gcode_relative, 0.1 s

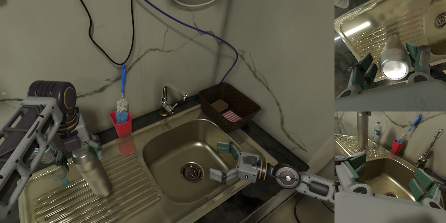R 510 290 103, 14 98 -16, 99 -14 1, 112. L 336 687 216, -1 0 -100, 65 -76 0, 84. Camera 56 362 737, 71 17 -69, 24 -97 1

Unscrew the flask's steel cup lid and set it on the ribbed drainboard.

T2 G91 G1 X0.4 Y0.0 Z0.1 A0.0 B0.0 C0.0 S52.0
